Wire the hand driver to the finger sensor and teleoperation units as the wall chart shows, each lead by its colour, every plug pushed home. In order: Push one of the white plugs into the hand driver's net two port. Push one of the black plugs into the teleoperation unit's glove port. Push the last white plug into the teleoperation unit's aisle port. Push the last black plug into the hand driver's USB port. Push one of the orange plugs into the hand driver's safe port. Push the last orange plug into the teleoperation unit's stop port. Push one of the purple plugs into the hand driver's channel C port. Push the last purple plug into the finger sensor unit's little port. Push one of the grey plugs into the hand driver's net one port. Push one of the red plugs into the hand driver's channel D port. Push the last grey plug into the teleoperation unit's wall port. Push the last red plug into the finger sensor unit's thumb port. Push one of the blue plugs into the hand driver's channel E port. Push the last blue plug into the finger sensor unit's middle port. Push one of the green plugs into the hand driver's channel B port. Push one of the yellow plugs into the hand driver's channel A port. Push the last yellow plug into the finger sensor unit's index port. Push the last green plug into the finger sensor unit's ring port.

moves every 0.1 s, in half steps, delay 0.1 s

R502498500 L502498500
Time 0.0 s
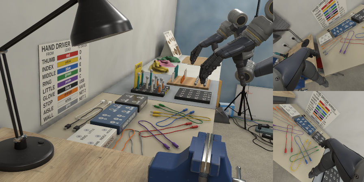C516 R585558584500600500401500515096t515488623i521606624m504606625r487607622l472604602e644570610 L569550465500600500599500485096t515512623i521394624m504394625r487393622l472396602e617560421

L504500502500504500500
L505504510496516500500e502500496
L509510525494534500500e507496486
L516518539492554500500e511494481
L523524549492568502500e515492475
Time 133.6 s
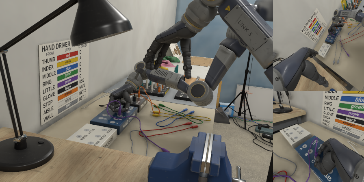C516 R490613551508583445401501487001t517534607i519554608m506545563r490543556l478541551e574583542 L527541451495600498570502428096t515512623i521394624m504394625r487393622l472396602e590539392

R504496494500498502500t500495501i499504500
R506492494t500495501i499504500
R506490496t500497500i499509500m500499505r500500503l500500503
R504492498t500500499i499506500m500500506r500499504l500499503
Rm500500506r500498507l501498506
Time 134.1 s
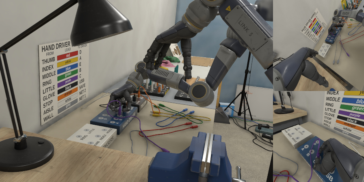C516 R490612549508583445401500486009t517529607i518560608m506545564r490543556l478541551e574583541 L527541450495600498570502428096t515512623i521394624m504394625r487393622l472396602e590539392

Rm500500506r500499504l500499504
Rm500499505r499501503l500500503
Rm500499504r500500502l500500502
Rt500504500i500495500r500499504l501499503
Rt500505500i501495500
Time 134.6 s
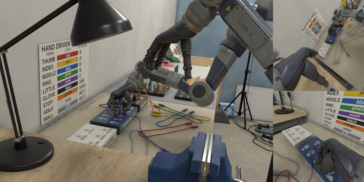C516 R490611549508583445401500486010t517530606i517565608m506544573r490542563l478540557e574583541 L527541451495600498570502428096t515512623i521394624m504394625r487393622l472396602e590540392

Ri501495500r500499502
Ri501494500
Rt500501500i500495500
Ri500499499
Rt501504497i501494496m500500499r500500498l500500499
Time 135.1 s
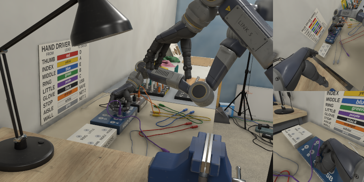C516 R490611549508583445401500486002t517534607i518558609m506543574r490540566l479539560e574583541 L527541451495600498570502428096t515512623i521394624m504394625r487393622l472396602e590540392

Rt502512493i503488492m500500497r500500497l500500497
Rt503517489i504483488l501500497
Rt502516490m500500497r500500497
Rt502517490i500482488m500500497r500500497l501501497
Rm500500497
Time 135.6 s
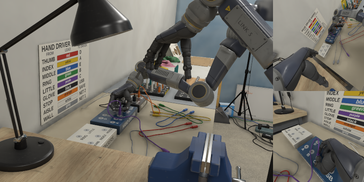C516 R490611549508583444401500486000t517535605i520557608m506543571r490540563l479539557e574583541 L527541451495600498570502428096t515512623i521394624m504394625r487393622l472396602e590540392

Rm500500497r500500497
Rm500500497r500500497l500500498
R502500502
Rt503518489m500500497r500501497l500500498
R502504502
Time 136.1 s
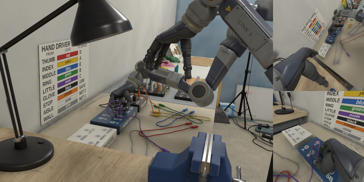C516 R490611549508583445401500486000t517535606i518557608m506544565r490540558l479540553e574583541 L527541450495600498570502428096t515512623i521394624m504394625r487393622l472396602e590540392

R502508502
R504514502m500501498r499501499l500501499
R504518500
R504520500
R504522500m500501500r500502499l500501499
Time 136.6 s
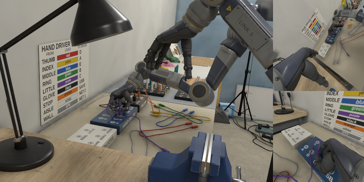C516 R490612549507583444401499486001t518535606i518557608m506545563r490542557l478541551e574583541 L528541450495600498570502428096t515512623i521394624m504394625r487393622l472396602e590540392

R504520500
R506522500
hold
hold
hold
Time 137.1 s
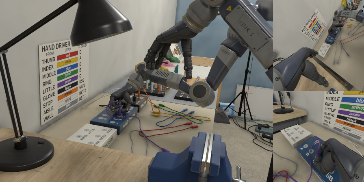C516 R490613550507583444401499487002t519535605i518557607m506545563r490543556l478542551e575583542 L528541450495600498570502428096t515512623i521394624m504394625r487393622l472396602e590540392

hold
R504510498
R502502496
R502498496
R502494496
hold
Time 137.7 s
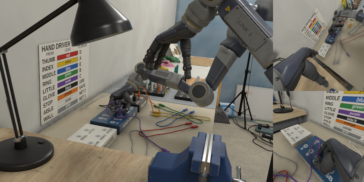C516 R490613550508583445401500487001t519535606i518557608m506545563r490543556l478542551e574583542 L527541451495600498570502428096t515512623i521394624m504394625r487393622l472396602e590540392

hold
hold
Rt501510495i502490494
R502494500t500499500i500499500
R501478510t500498500i500501500
R499452520t500497500i499503500
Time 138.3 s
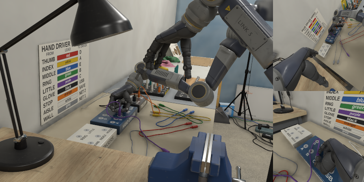C516 R490612550508583445401500486002t518535606i518557609m506545563r490543556l478542551e574583542 L527541451495600498570502428096t515512623i521394624m504394625r487393622l472396602e590539392

R499414524t500496500i499505500e460472502
R503384522t500496500i499507499m500499505r500499502l500499501e452464499
R530382504m500499506r500498506l501498505e472476492
R563400485i500502499m500500506r500498504l500498504e499494482
R590436473t499500500m500500506r500497504l501499506e527514475
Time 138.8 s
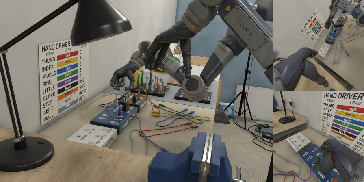C516 R496584553507583445401500487010t518530606i518564608m506544568r490541560l478540554e567577540 L527541451495600498570502428096t515512623i521394624m504394625r487393622l472396602e590539392

R600472469m500499505r500498504
R577490476m500499504l501500504
R549496485l500500502
R522500493r500500502
Rr500501501
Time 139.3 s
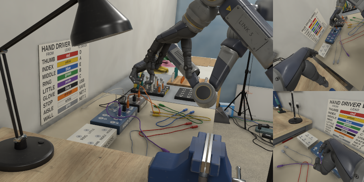C516 R513580547507583445401500487009t517530606i518564608m506543574r490539565l479539559e577583537 L527541451495600498570502428096t515512623i521394624m504394625r487393622l472396602e590539392

R502500502r500501501
Rr500501501
B501500500
B507497500
B519491500
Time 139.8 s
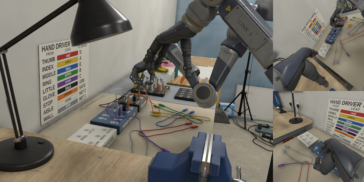C516 R513579548508583445401500486009t517530606i518564608m506543574r490540566l478539559e576583537 L527541451495600498570502428096t515512623i521394624m504394625r487393622l472396602e589540392

B532486500
B540482501
B542481501
B540482500
B532486500
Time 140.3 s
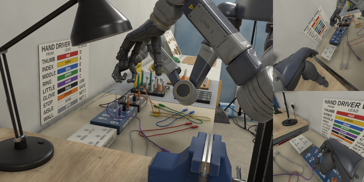C516 R491581553508583445401501486009t517530606i518564608m506543574r490540566l478539559e558583542 L505542457496600498570501428096t515512623i521394624m504394625r487393622l472396602e572539397

B520491500
B508496500
hold
hold
hold
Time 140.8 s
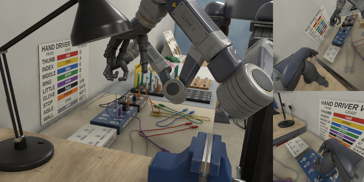C516 R485579556508583445401500486009t517530606i518564608m506543574r490540566l478539559e548583545 L500541459495600498570502428096t515512623i521394624m504394625r487393622l472396602e562539400

hold
hold
hold
R504498500500500502500
hold
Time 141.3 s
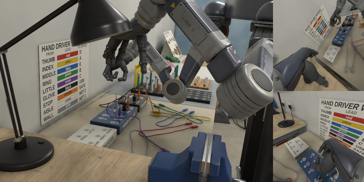C516 R484580555508583445401500486009t517530606i518564608m506543574r490540566l478539559e548583545 L499541459495600498570502428096t515512623i521394624m504394625r487393622l472396602e562540400

hold
R509502490504490500500
R517504479510478503500
R524502467514466505500e507510514
R530502460518456507500e517522547
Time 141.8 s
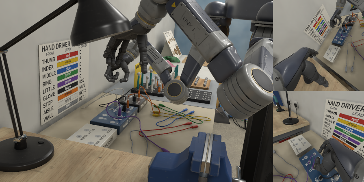C516 R488581551514587452404499471009t517530606i518564608m506543574r490540566l478539559e550584546 L499541459495600498570502428096t515512623i521394624m504394625r487393622l472396602e562540400

R535504454520448509500e524528573
R537506452520444509500e520522575
R537508454517444513500e511514561
R536508456515444515500e505508548
R536506456515442517500e502502538
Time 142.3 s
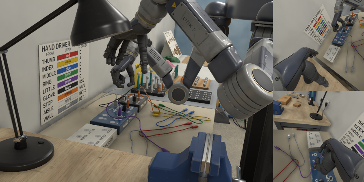C516 R497583540522595477428500430009t517530606i518564608m506543574r490540566l478539559e554589561 L499541459495600498570502428096t515512623i521394624m504394625r487393622l472396602e562540400

R534504458513442521500e498498530
R534504460511444521500e499498520
R536504462509444523500e497498514
R534504462505444522500e497500510
R534506464503444522500e500500506
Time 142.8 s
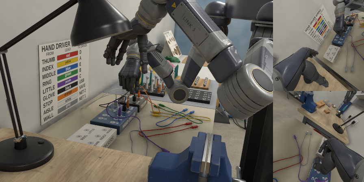C516 R506584530509600498476500403009t517530606i518564608m506543574r490540566l478539559e554589569 L499541459495600498570502428096t515512623i521394624m504394625r487393622l472396602e562539400

R534504466501442524500e499498512
R534506466499442524500e499498526
R534506468495444524500e496496534
R534506468493444524500e494494536
R534506470491444522500e490490538
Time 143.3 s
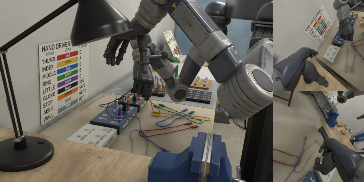C516 R514586519487599496531500405009t517530606i518564608m506543574r490540566l478539559e554589574 L499541459495600498570502428096t515512623i521394624m504394625r487393622l472396602e562540400

R534506470489444519500e488486537
R532506470485444519500e491490526
R532508470483444517500e489490521
R532508470481444515500e487490515
R532510470481444513500
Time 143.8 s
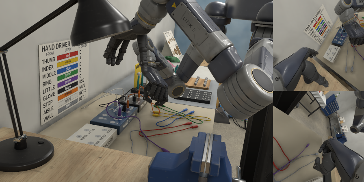C516 R522588510476593473576500435009t517530606i518564608m506543574r490540566l478539559e551586582 L499541459495600498570502428096t515512623i521394624m504394625r487393622l472396602e562540400

R532514470479442513500
R530518468477442511500
R528524467476444507500
R526530469476444505500
R521540475476442503500e478488491
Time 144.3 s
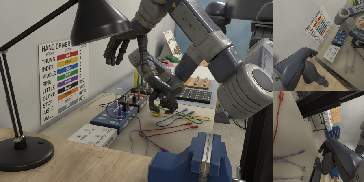C516 R532594498494581442599500490009t517530606i518564608m506543574r490540566l478539559e548585580 L499541459495600498570502428096t515512623i521394624m504394625r487393622l472396602e562540400

R517550479476442501500e466480498
R511560485478450497500e470482494
R504568494482462497500e483492487
R502562498490476499500
R502546500
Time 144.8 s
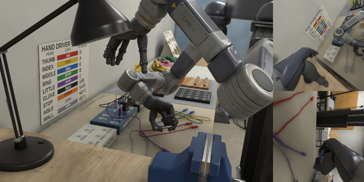C516 R535609494521570432596500529009t517530606i518564608m506543574r490540566l478539559e543582578 L499541459495600498570502428096t515512623i521394624m504394625r487393622l472396602e562539400

R502524502
R502508502
R502502502500500500500
hold
hold
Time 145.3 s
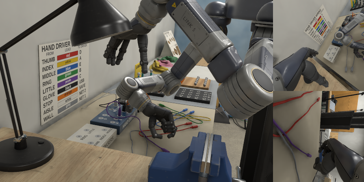C516 R535614494523570432595500532009t517530606i518564608m506543574r490540566l478539559e544583577 L499541459495600498570502428096t515512623i521394624m504394625r487393622l472396602e562540400

R502504498
R502514494
R505526488
R505532484
R505534486
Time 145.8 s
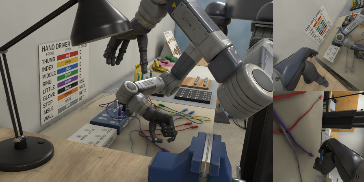C516 R535619492523570432595500532009t517530606i518564608m506543574r490540566l478539559e544583575 L499541459495600498570502428096t515512623i521394624m504394625r487393622l472396602e562540400

R507534490
R506526494
R504516498
R502508500
hold
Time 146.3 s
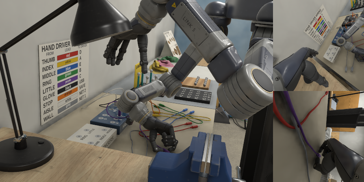C516 R536625490523569432595500532009t517530606i518564607m506543574r490540566l478539559e544584574 L499541459495600498570502428096t515512623i521394624m504394625r487393622l472396602e562539400

R502502502500502500500
Ri500500501
Rt501499501
Rt501504501i501496501
hold
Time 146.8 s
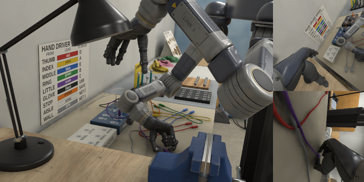C516 R536625490522569432595500531008t517530606i518563608m506543574r490540566l478539559e545584574 L499541459495600498570502428096t515512623i521394624m504394625r487393622l472396602e562540400

Ri501495500
Rt500503500i500495500
Ri500495500
Rt501499500i500499500
Rt501501498i501497498r500500499
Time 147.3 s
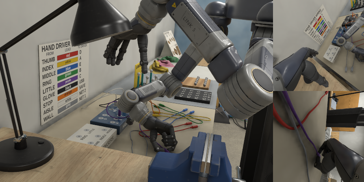C516 R536625490522569432595500531002t517534607i518559608m506543574r490540566l478539559e545584574 L499541459495600498570502428096t515512623i521394624m504394625r487393622l472396602e562540400

Rt501505496i501493496m500500497r500500497l500500497
R498490502t502509495i502490495l501500497
R496470504t501508496m500500497r500500497
R494446504504512502500t500507498i501492497m500500497r500500497l501501498
R494430504512526505500t500504499i501496498m500500497l501501498e503498520
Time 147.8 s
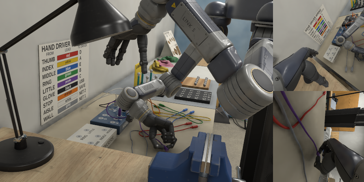C516 R535621490521570432596500530001t518535605i519558607m507544571r490540563l479539556e544584574 L499541458495600498570502428096t515512623i521394624m504394625r487393622l472396602e562540400

R496430504518540503500m500500497r500500497l500500498e507500522
R496438502522550501500m500500497r500500497l500500498
R492444502526554499500i500495497m500500497l500500498
R486450501526554497500i500495498m500500497r500501497l500501498
R478458503524554493500
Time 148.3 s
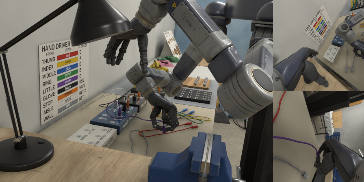C516 R532604491492583445599500487001t518535606i518557608m507544566r490540559l479540553e547584579 L499541459495600498570502428096t515512623i521394624m504394625r487393622l472396602e562540400

R474464505525556491500m500501498l500501499
R468472506523556489500r499501499l500501499
R464480506523554487500
R462486508521554485500
R460492508519556483500i501495497r500502499
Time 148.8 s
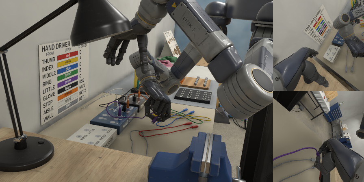C516 R521596493480595477576500434002t518535606i518557608m507545563r490542556l478542551e542582578 L499541459495600498570502428096t515512623i521394624m504394625r487393622l472396602e562540400

R458496508517556481500
R458498508515554479500
R460498508513554479500
R460498508509554478500e488490499
R457500510507554476500
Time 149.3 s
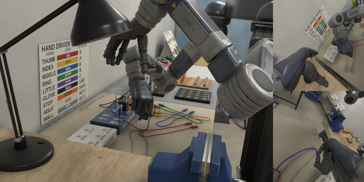C516 R509596495494600498532500405002t518535606i518557608m507545563r490543556l478542551e539579577 L499541458495600498570502428096t515512623i521394624m504394625r487393622l472396602e562539400

R455500512505556474500
R457498512501554474500
R457498514499554476500
R457500514497554476500
R457500514495554476500
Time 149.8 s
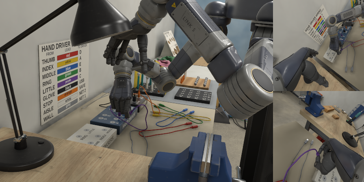C516 R499596498516599498485500401002t518535606i518557608m507545563r490543556l478542551e538579576 L499541459495600498570502428096t515512623i521394624m504394625r487393622l472396602e562539400

R457500516491556477500
R457500516489556477500
R457500516487554479500
R457500518485554481500
R457502520481554483500
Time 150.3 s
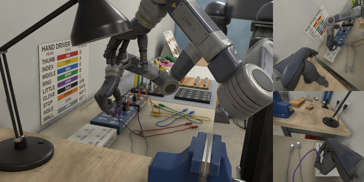C516 R485596501532591472433500426002t518535606i518557608m507545563r490543556l478542551e543583577 L499541459495600498570502428096t515512623i521394624m504394625r487393622l472396602e562539400

R457502518481554483500e524516503
R455500518479554485500e526514501
R453500519477554489500e530518498
R451506519476554493500i501494496
R451512519476554495500i501494497
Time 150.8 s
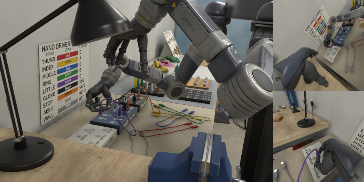C516 R473596505522579442406500465002t518535606i518557608m507545563r490543556l478542551e550586577 L499541459495600498570502428096t515512623i521394624m504394625r487393622l472396602e562540400

R453532515484536497500t499505498i501494496
R459554512494514500500t500507497i502493496
R474552507500504500500t500505498
R492536504t500507498
R502518502t500506498m500501499
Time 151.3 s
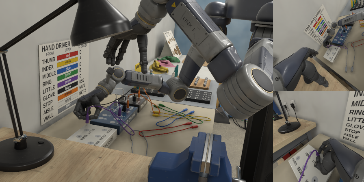C516 R461607507510572431401501486001t517535606i520557608m507545563r490543556l478542551e553589575 L499541459495600498570502428096t515512623i521394624m504394625r487393622l472396602e562540400

Rt500504499i500495497
hold
hold
Rt501504498
hold
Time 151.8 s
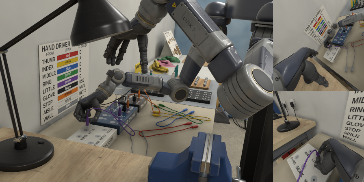C516 R462608507510572432401501486002t517535607i519557608m507546562r490543556l478542551e554589574 L499541459495600498570502428096t515512623i521394624m504394625r487393622l472396602e562540400

R500502500496500498500
R500504500494500496500
R500504502
R500504502498500500500
R502504500498500500500
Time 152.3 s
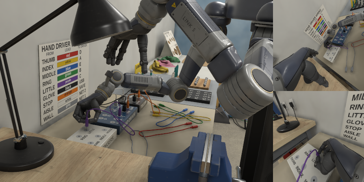C516 R461610507511570430401502486002t517534606i519557608m507546562r490543556l478542551e554589574 L499541459495600498570502428096t515512623i521394624m504394625r487393622l472396602e562540400

R504506500
R502506500
R502506502
hold
hold
